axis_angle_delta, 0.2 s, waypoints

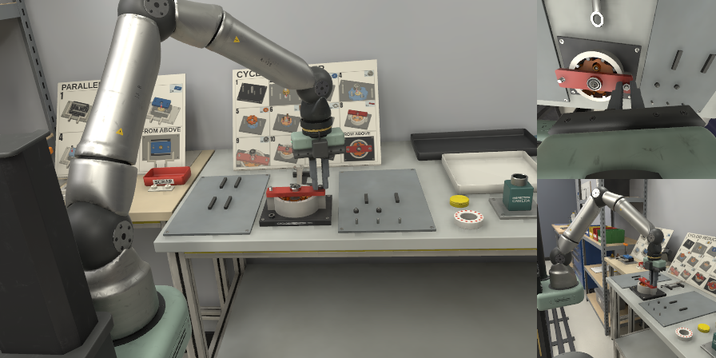R 422 -336 68, 0 0 -100, 19 -98 0, 12. Base. Camera -603 -403 518, 91 16 -39, 14 -99 -10

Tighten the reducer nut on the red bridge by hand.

position: 0.0 0.0 0.0; rotation: 0.00 0.00 -1.00 18.2; gripper: 0.0
base: 0.0 0.0 0.0
